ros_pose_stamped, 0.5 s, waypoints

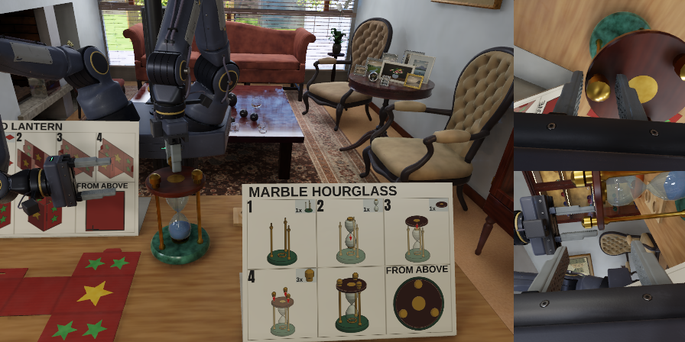R 474 -9 194, -29 96 0, 0 -1 -100, 70. L 423 134 212, 0 0 -100, 88 47 0, 36. Base. Camera 1221 332 615, -89 0 -46, -2 100 3
right_pose: {position: {x: 0.4737, y: -0.0091, z: 0.1937}, orientation: {x: -0.701, y: -0.103, z: 0.106, w: 0.698}}
right_gripper: {position: 0.0697}
left_pose: {position: {x: 0.4235, y: 0.1340, z: 0.2118}, orientation: {x: 0.517, y: 0.856, z: -0.002, w: 0.002}}
left_gripper: {position: 0.0358}
base: {forward: 0.0000, left: 0.0000, turn_left: 0.000}

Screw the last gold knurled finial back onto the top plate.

right_pose: {position: {x: 0.4736, y: -0.0092, z: 0.1938}, orientation: {x: -0.701, y: -0.103, z: 0.106, w: 0.698}}
left_pose: {position: {x: 0.4241, y: 0.1328, z: 0.2119}, orientation: {x: 0.206, y: 0.979, z: 0.001, w: -0.001}}
base: {forward: 0.0001, left: 0.0000, turn_left: 0.000}
